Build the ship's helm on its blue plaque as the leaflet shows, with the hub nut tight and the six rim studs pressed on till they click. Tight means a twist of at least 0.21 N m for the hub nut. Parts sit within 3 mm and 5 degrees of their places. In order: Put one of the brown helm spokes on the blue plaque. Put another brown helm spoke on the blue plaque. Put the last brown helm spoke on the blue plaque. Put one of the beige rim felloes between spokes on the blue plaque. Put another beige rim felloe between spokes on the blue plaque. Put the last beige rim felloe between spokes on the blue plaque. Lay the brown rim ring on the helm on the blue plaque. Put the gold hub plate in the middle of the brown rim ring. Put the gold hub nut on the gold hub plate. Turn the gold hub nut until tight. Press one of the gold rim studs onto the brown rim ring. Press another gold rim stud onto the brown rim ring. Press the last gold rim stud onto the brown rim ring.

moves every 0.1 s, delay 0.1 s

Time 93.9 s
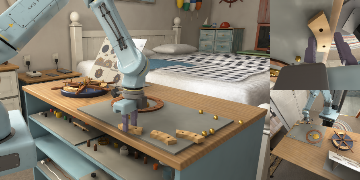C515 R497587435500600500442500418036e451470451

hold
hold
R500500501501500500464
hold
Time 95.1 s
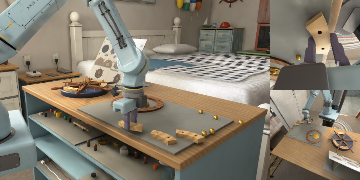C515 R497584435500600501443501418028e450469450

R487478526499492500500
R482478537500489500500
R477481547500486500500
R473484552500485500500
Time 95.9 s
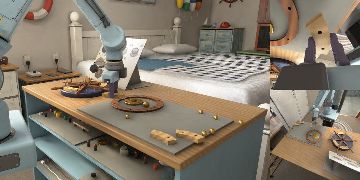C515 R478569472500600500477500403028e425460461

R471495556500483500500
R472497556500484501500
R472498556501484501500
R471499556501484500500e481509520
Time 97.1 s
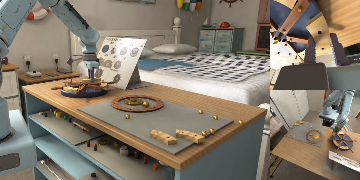C515 R446571538500600499543499410028e405473486

R497507506
hold
hold
hold
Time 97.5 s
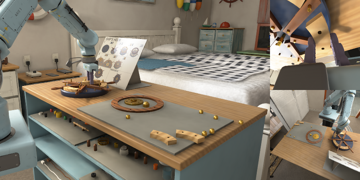C515 R444573541500600500545500411028e405475488

hold
R500506499
R500512499
R500514500500500501500
R500511500
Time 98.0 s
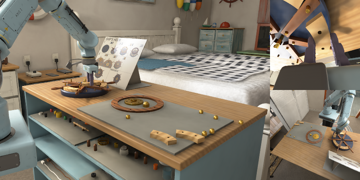C515 R444576540500600500545500411028e405476489

R500509500
R500507500
R500505500
R500506500
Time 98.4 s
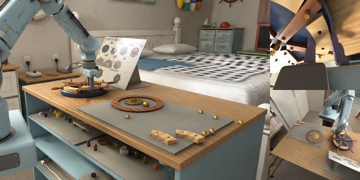C515 R444580540499600500545501411028e406478490

R500506500
R500505500
R500503500
hold
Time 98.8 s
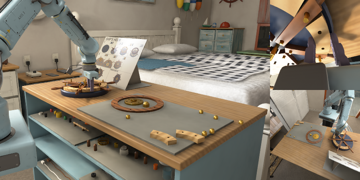C515 R444582540499600500545501411028e407480491

hold
R500501500500500500514
R500501500500500500508
hold
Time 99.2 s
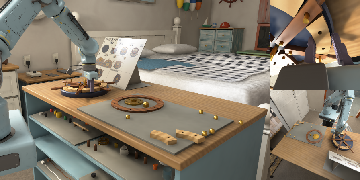C515 R444583540500600500545500410036e407480491

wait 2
R500499501
R500495501
R500488501
R502483499
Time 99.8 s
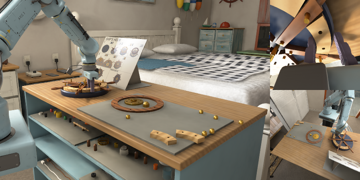C515 R444582541500600500545500410036e406479491

R504482495500501500500
R511484487500503500500
R519487478500506500500
R528489468500509500500e509488486
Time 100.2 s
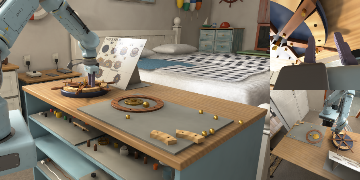C515 R446576539500600500544501410036e407475487

R533492460500511500500
R538495454500512500500
R541497453500512500500
R541499452499513500500
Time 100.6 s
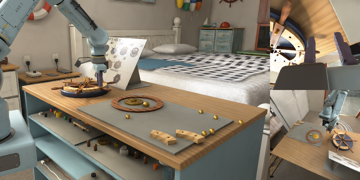C515 R460571521500600501528501404036e412469480

R541499452499513500500
R542500451500513500500
R541500452500513500500
R541500452500513500500
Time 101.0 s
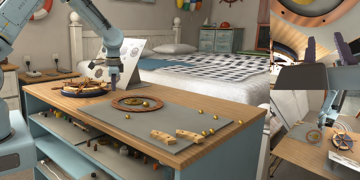C515 R478571500500600500509500400036e423467472

R541500452500513500500e526503487
R540500452499513500500
R540500453499513500500
R542500451500513500500
